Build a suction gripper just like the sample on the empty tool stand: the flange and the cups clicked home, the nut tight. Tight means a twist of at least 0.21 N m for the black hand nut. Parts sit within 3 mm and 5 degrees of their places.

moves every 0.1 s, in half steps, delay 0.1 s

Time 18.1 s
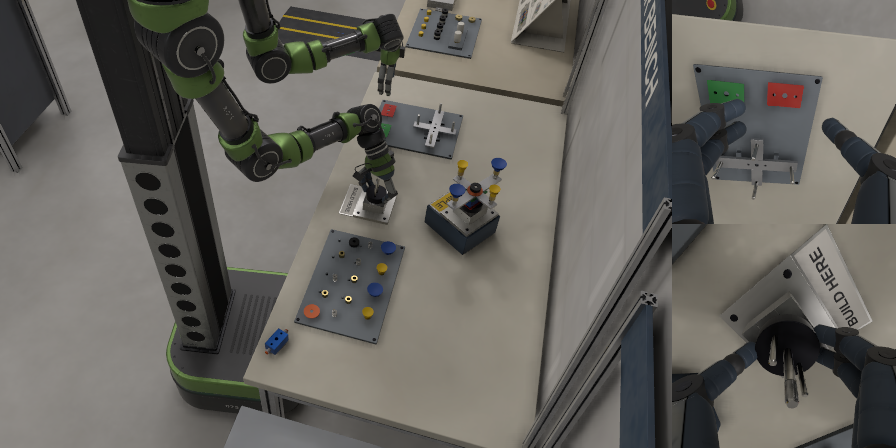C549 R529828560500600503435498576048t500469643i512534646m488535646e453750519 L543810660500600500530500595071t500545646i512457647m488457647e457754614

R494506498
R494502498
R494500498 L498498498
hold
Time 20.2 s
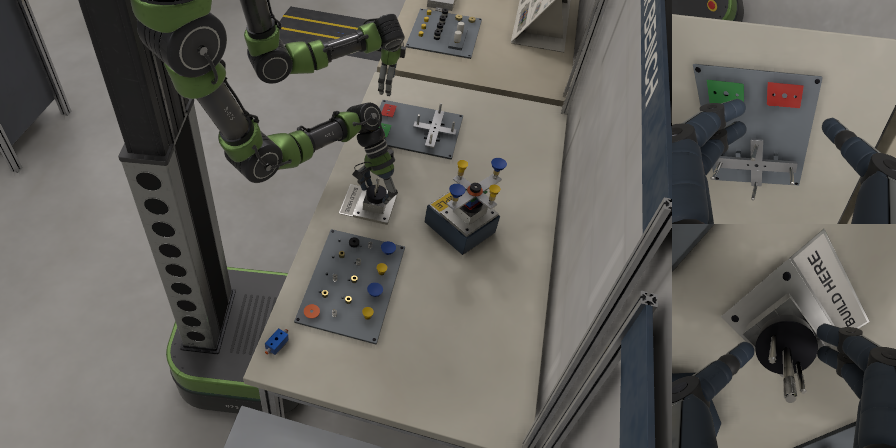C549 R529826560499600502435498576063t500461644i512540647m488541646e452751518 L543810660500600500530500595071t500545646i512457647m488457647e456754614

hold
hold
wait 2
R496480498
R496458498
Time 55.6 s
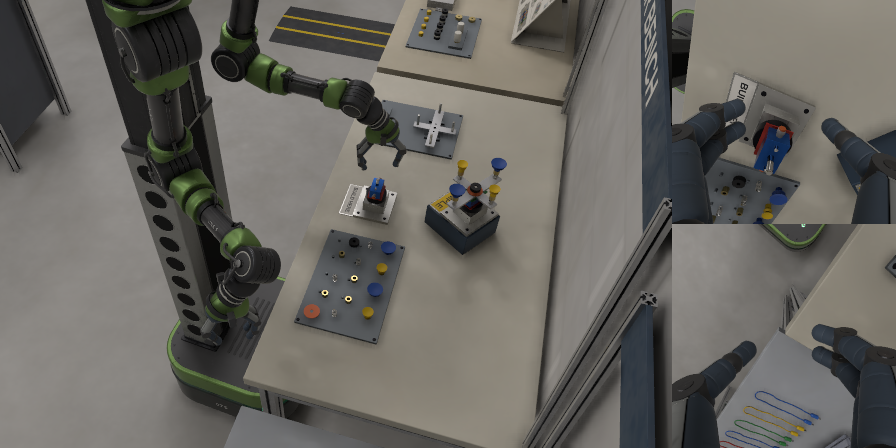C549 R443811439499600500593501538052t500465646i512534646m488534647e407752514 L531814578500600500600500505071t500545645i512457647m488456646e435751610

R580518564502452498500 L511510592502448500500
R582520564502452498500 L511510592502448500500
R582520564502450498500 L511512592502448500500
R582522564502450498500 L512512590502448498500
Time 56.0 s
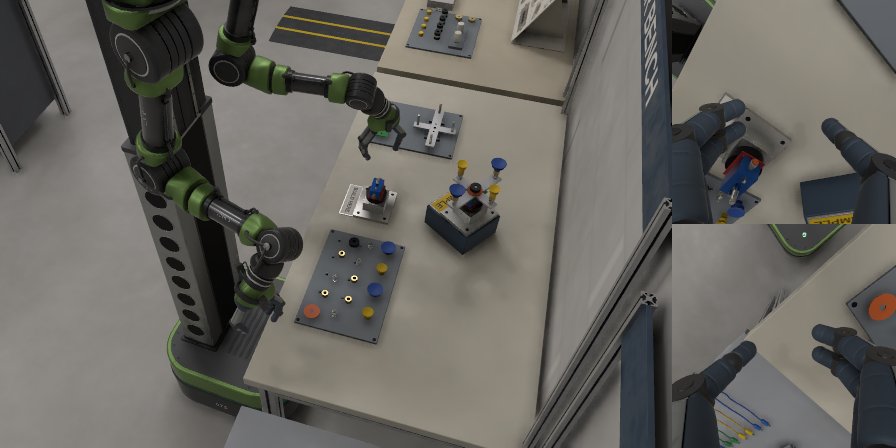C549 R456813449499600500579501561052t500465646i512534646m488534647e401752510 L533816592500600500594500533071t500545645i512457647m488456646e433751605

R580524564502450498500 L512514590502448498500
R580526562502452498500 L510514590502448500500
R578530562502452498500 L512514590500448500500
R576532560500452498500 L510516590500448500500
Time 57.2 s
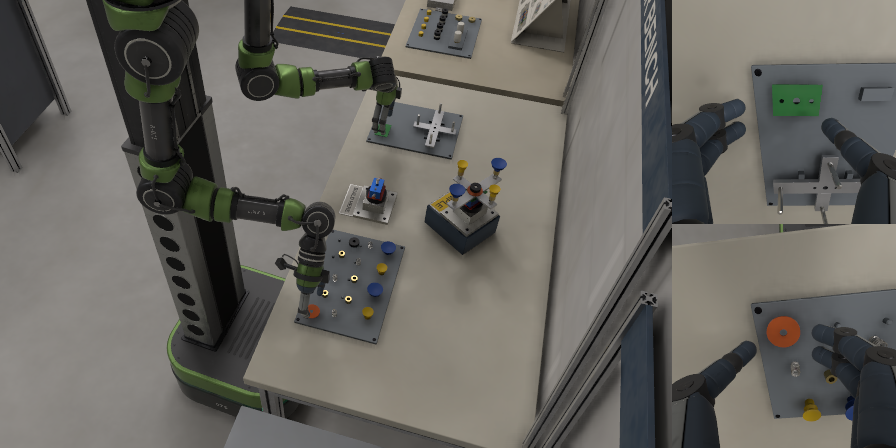C549 R484827470500600500531500595052t500465646i512534646m488534647e405754498 L539826634500600500538500593071t500545645i512456647m488456646e450754596

hold
L498506502
hold
hold
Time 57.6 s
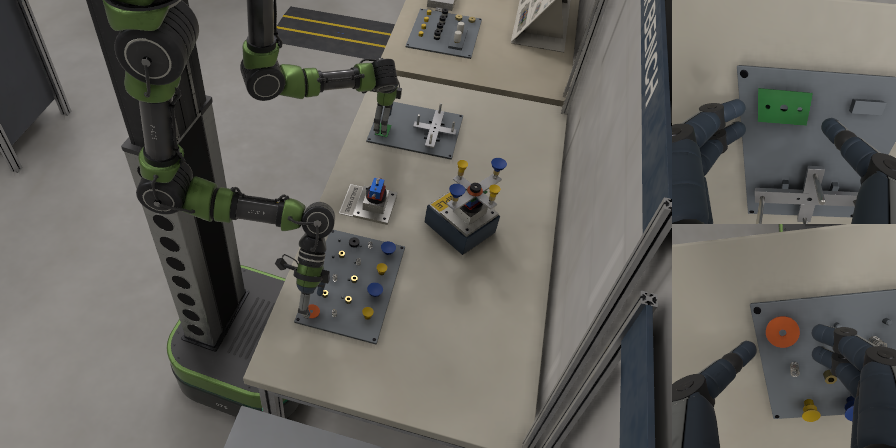C549 R484827470500600500531500595052t500465646i512534646m488534647e405754498 L540829636500600501532500595071t500545645i512456647m488456646e453755597

hold
hold
R498500498 L496500498
hold
hold
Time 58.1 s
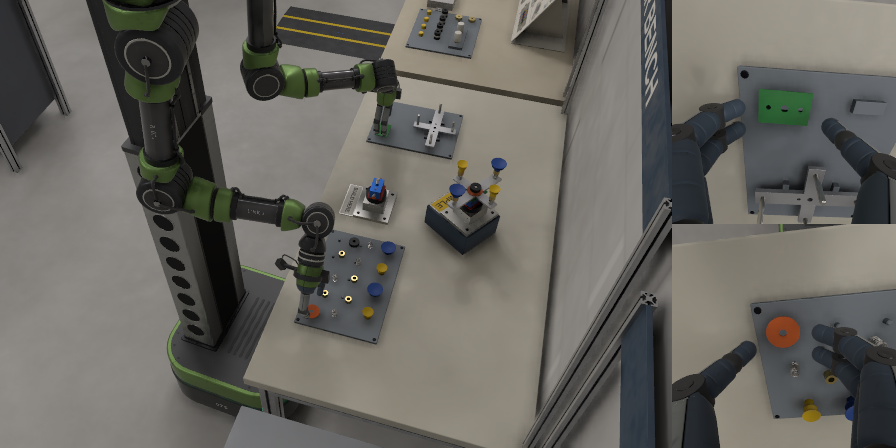C549 R484827470500600500531500595052t500465646i512534646m488534647e405754498 L539829636500600501533500595071t500545645i512456647m488456646e453755596

L498498500
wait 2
L498506502496498500500
L496512504494498500500
L496518504
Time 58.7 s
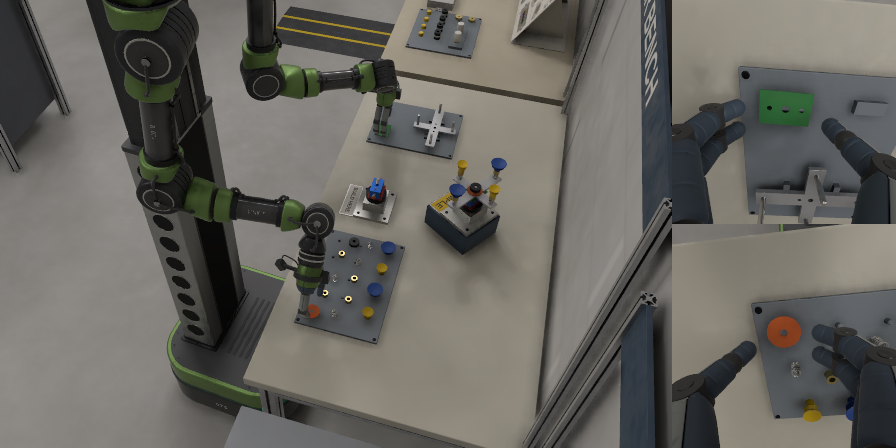C549 R484827470500600500531500595052t500465646i512534646m488534647e405754498 L539829636500600500532500595071t500545645i512456647m488456646e452755596

L496518504
L498520502
L498522500
L498522500
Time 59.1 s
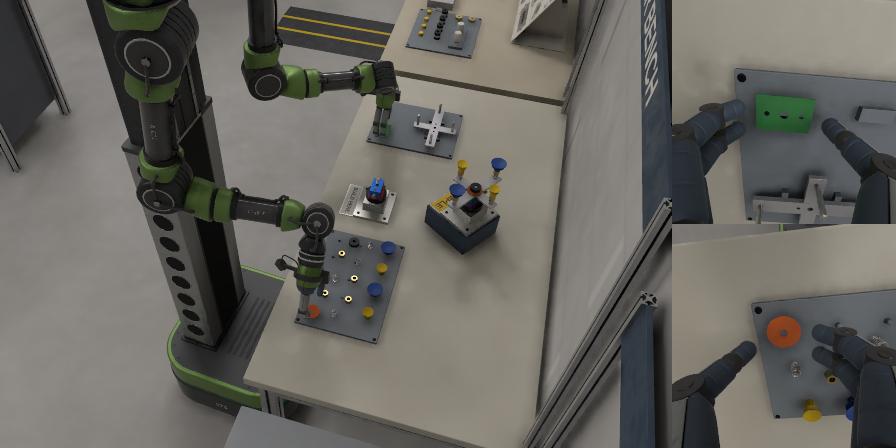C549 R484827470500600500531500595052t500465646i512534646m488534647e405754498 L539832637499600498532502595071t500545645i512456647m488456646e454755597

L498518500
L498514500
L498510500
hold
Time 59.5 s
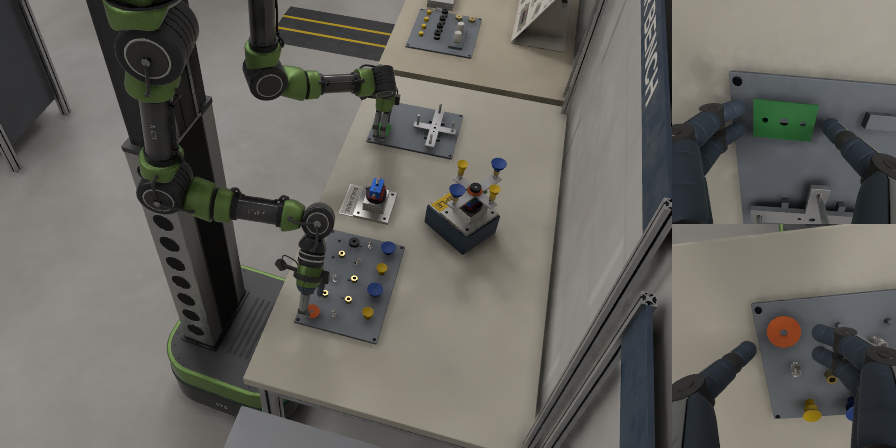C549 R484827470500600500531500595052t500465646i512534646m488534647e405754498 L539836637499600498532502595071t500545645i512456647m488456646e454755597

hold
hold
Lt500496500i500504500m500504500
Lt500495500i500510500m500511500
Li500505500m500510500
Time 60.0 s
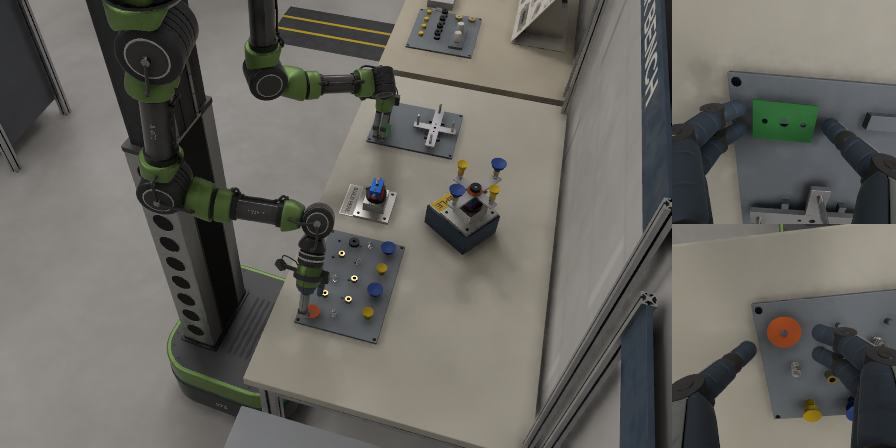C549 R484827470500600500531500595052t500465646i512534646m488534647e405754498 L539836637500600498532502595069t500544645i512458647m488458646e454755597

Lt500495500i500505500m500505500
Lt500495500i500504500m500503500
Lt500495500
Lt500495500
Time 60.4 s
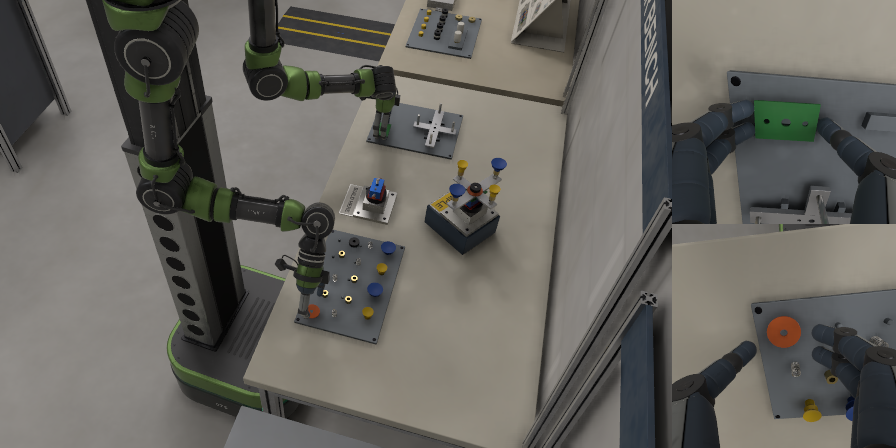C549 R484827470500600500531500595052t500465646i512534646m488534647e405754498 L539836637500600499532502595056t500539645i512465647m488466647e454755597

Lt500498500
Lt500495499i500504499m500504499
Lt500492499i500507499m500507499
Lt500491499
Lt500491499i500507499m500507499
Lt500490499
hold
Li500507499
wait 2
L498476498
L496450492498500500500
L495420470498500498500
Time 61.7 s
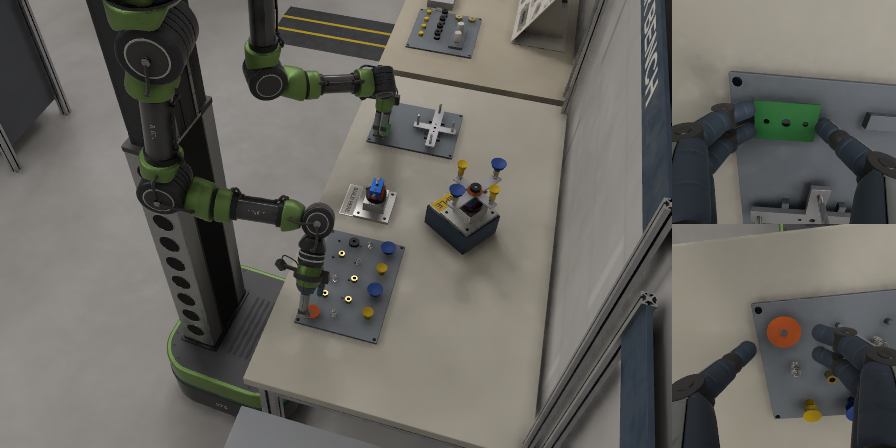C549 R484827470500600500531500595052t500465646i512534646m488534647e405754498 L539834637500600498532502595053t500537645i512467646m488467646e454755597

L490408440498500496500
L484408410498498494500
L481418387496498494500
L479432373496498494500
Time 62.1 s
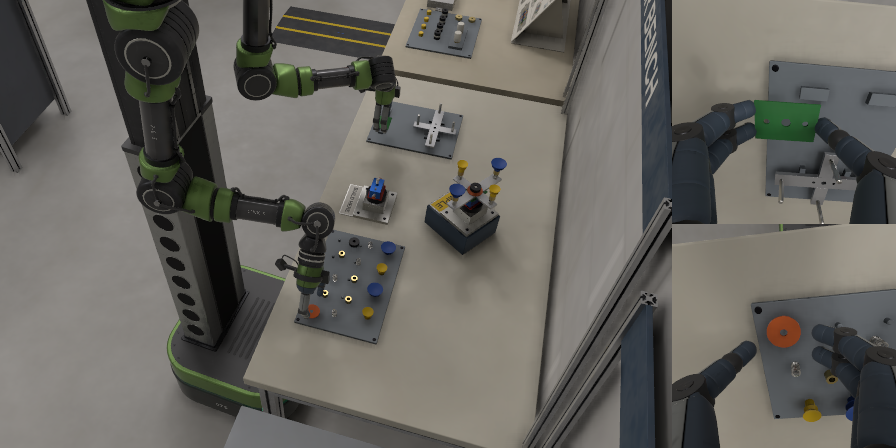C549 R484827470500600500531500595052t500465646i512534646m488534647e405754498 L538820627502600498531502595053t500537645i512467646m488467646e448754596

L480444365496498494500
L480454361496498494500
L480460359496498494500
L480468357496498494500
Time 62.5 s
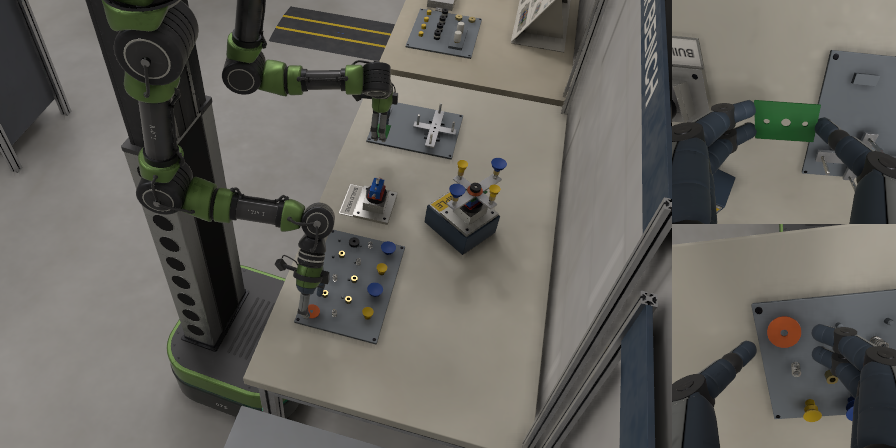C549 R484827470500600500531500595052t500465646i512534646m488534647e405754498 L535811605506600497530501595053t500537645i512467646m488467646e441753601

L478472355496498494500
L478478353496498494500
L480484355494498496500
L482494367496498496500
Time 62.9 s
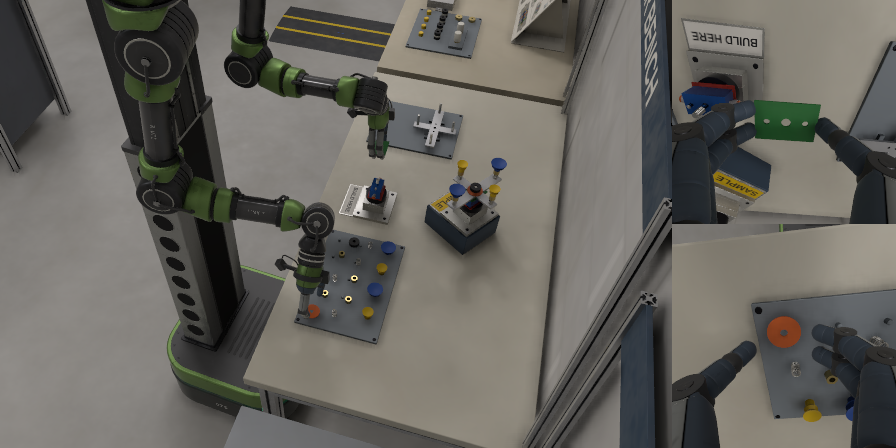C549 R484827470500600500531500595052t500465646i512534646m488534647e405754498 L531807582510599496529501596053t500537645i512467646m488467646e443753607

L483504381496498496500
L485516408
L490524432496500498500
L493526462
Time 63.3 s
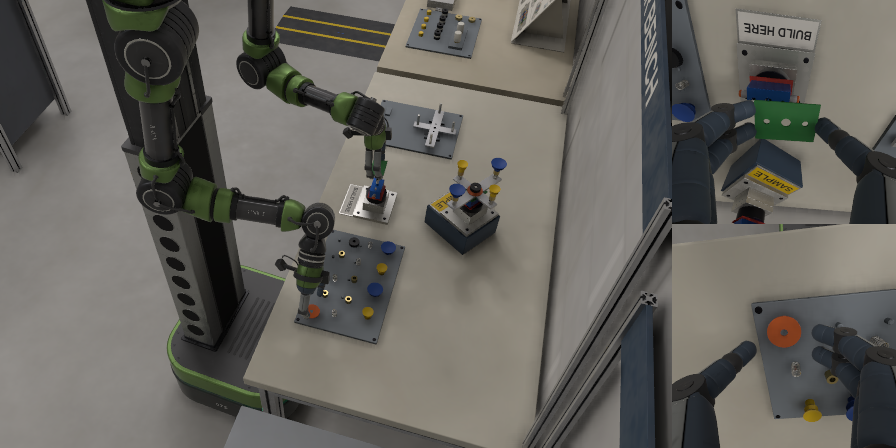C549 R484827470500600500531500595052t500465646i512534646m488534647e405754498 L529808564512599495528501596053t500537645i512467646m488467646e452754607

L496522482
L496516494
hold
hold
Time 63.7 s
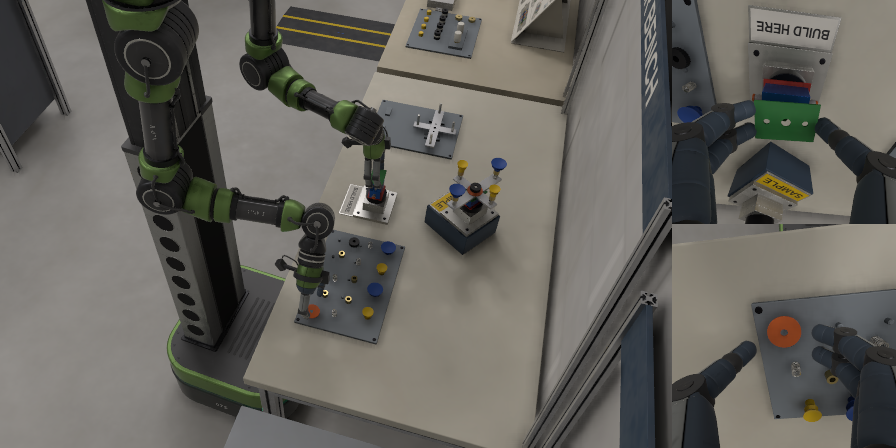C549 R484827470500600500531500595052t500465646i512534646m488534647e405754498 L528811560512599494529503596053t500537645i512467646m488467646e454755606

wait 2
L500498500502504498500
L500498498504508498500
L500500498
L498502498
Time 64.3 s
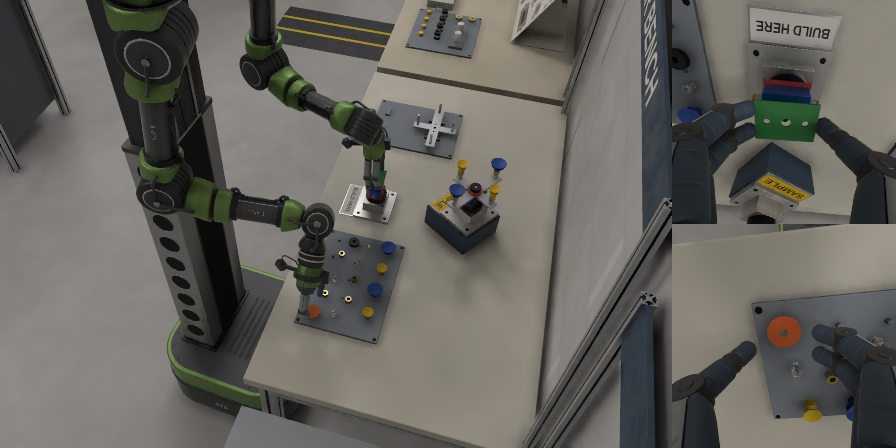C549 R484827470500600500531500595052t500465646i512534646m488534647e405754498 L529811560513599494530502595053t500537645i512467646m488467646e454755606

L498506500
L498506500
L498508500
L498506500
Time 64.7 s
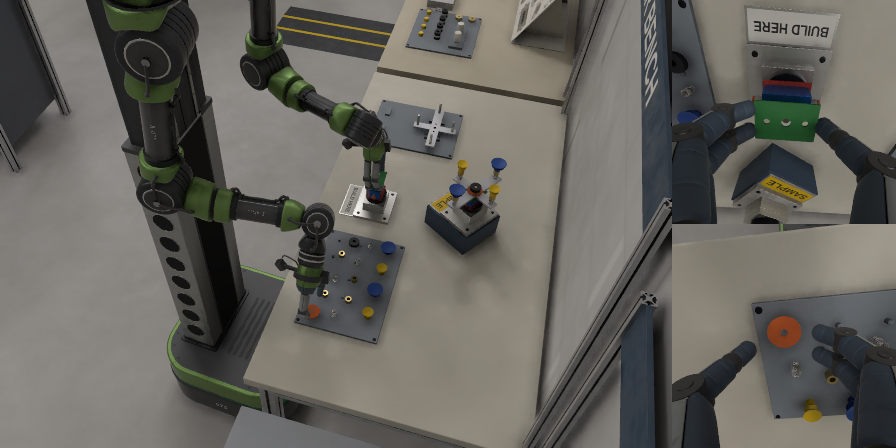C549 R484827470500600500531500595052t500465646i512534646m488534647e405754498 L529812560513599495532501595053t500537645i512467646m488467646e454755606

hold
hold
hold
L498504502
L496508502
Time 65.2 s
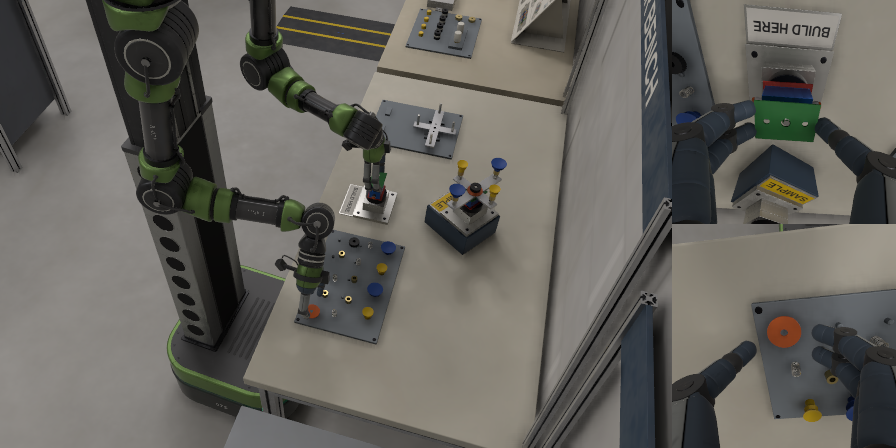C549 R484827470500600500531500595052t500465646i512534646m488534647e405754498 L529813560513599495532501595053t500537645i512467646m488467646e454755606

L496512504
L496514502
L498512502
L500510500
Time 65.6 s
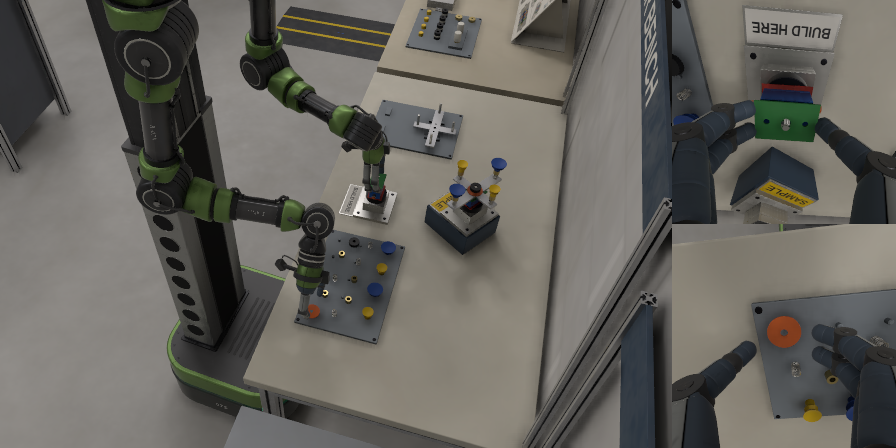C549 R484827470500600500531500595052t500465646i512534646m488534647e405754498 L528815560513599495532501595053t500537645i512467646m488467646e454755606

L500506500500500502500
L502506500502500506500
L502506500504500512500
L502508500506500516500
